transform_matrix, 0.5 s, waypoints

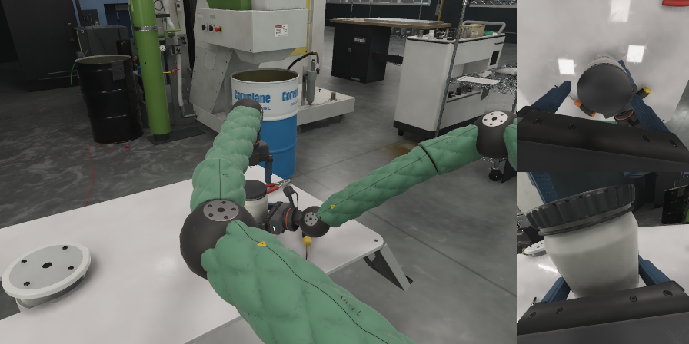R 1022 39 81, 84 52 -14, 53 -85 0, 100. L 1017 39 190, 0 0 -100, -18 -98 0, 110. Camera 220 523 695, 75 -49 -45, -55 -83 -2
right matrix: 0.120 0.526 0.842 1.022 0.073 -0.851 0.521 0.039 0.990 -0.001 -0.140 0.081; gripper: 0.100
left matrix: 0.985 -0.175 -0.001 1.017 -0.175 -0.985 0.003 0.039 -0.001 -0.003 -1.000 0.190; gripper: 0.110

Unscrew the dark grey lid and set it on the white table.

right matrix: 0.124 0.526 0.842 1.022 0.076 -0.851 0.520 0.039 0.989 -0.001 -0.145 0.079; gripper: 0.091
left matrix: 0.984 -0.176 -0.001 1.018 -0.176 -0.984 0.003 0.038 -0.002 -0.003 -1.000 0.177
